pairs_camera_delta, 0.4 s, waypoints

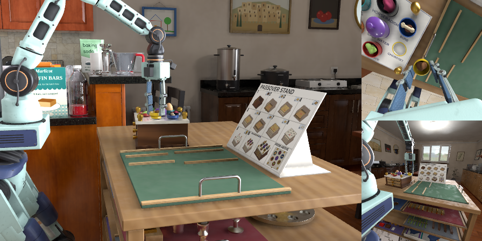R -97 -43 1431, 0 99 17, 81 11 -58, 49. Base. Camera 376, 1 -98 -17

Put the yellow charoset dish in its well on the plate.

position x=-7 y=-8 z=+82 rotation rx=+0.3 ry=+0.0 rz=+0.0 grip=-9
